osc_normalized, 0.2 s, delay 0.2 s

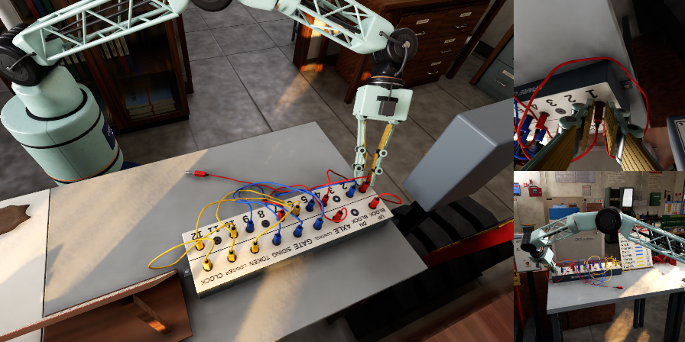R 849 -688 94, -32 -56 -77, 87 -50 0, 19. Base. Camera 364 -996 700, 26 56 -79, 93 -37 5

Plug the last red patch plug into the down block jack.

[0.029, 0.080, 0.094, 0.000, 0.000, 0.000, 0.78, 0.000, 0.000, 0.000]
